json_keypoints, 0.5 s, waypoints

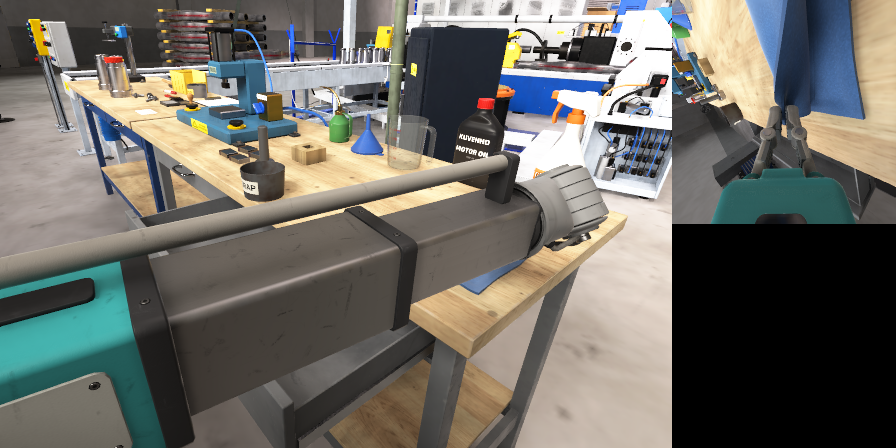R 66 -824 973, 69 -29 -66, -61 26 -75, 3. Camera -212 -296 1277, 68 -58 -45, -64 -77 2
{"arm": {"points": [-17.0, -788.9, 1052.3, 72.7, -827.3, 981.5, 58.4, -821.2, 964.0]}}

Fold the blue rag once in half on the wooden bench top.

{"arm": {"points": [-17.2, -789.3, 1014.5, 71.6, -827.0, 942.5, 59.4, -821.8, 927.5]}}
